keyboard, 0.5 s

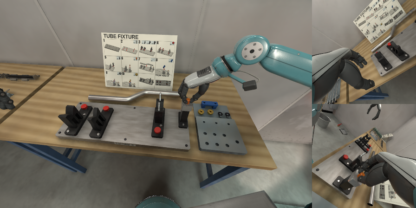R 126 322 311, -6 100 3, -99 -6 10, 5, tips 15 38 124, 25 58 125, 5 58 125. L -411 241 178, 0 100 0, -1 0 -100, 53, tips 15 -13 125, 24 -81 126, 6 -80 125. Base. Camera 1337, 0 74 67, 100 0 0

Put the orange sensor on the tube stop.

R> r17 w1 x5 thumb -1 -6 3 index 0 1 1 middle 0 3 1
